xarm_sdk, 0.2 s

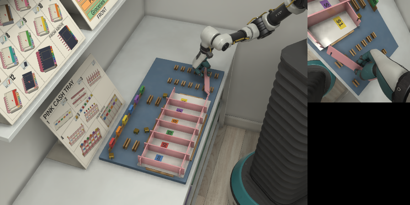R 331 -376 69, -40 24 -88, 75 -46 -47, 0, tips 16 38 124, 24 53 124, 5 52 124, -10 43 56, -22 42 51. Base. Camera 1199 756 1261, -32 -64 -70, -88 47 -2
arm.set_servo_cartesian([331.1, -376.3, 69.4, -151.9, 0.2, 58.5])
arm.set_gripper_position(0)
arm.move_thumb(15.7, 37.9, 123.7)
arm.move_index(23.5, 52.9, 124.2)
arm.move_middle(5.4, 51.8, 124.1)
arm.move_ring(-10.4, 43.0, 56.2)
arm.move_little(-22.0, 41.9, 50.9)
base.move(0.0, 0.0, 0.0)

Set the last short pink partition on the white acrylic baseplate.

arm.set_servo_cartesian([330.9, -375.9, 70.7, -155.1, 0.2, 58.5])
arm.move_thumb(15.8, 51.9, 118.7)
arm.move_index(22.3, 47.2, 121.8)
arm.move_middle(5.7, 46.1, 121.1)
arm.move_ring(-10.7, 42.6, 55.9)
arm.move_little(-21.4, 41.4, 51.0)
